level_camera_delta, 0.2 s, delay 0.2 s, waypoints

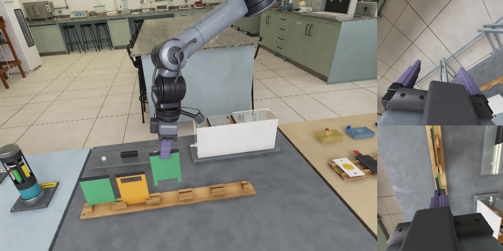R -100 420 561, -18 98 -3, -17 0 99, 4. L 219 284 -23, 0 100 0, -70 0 71, 94. Base. Camera 1415, -3 50 86, 100 7 0

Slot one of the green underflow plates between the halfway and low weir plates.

R524436534499468502496 L500500500 B500500500
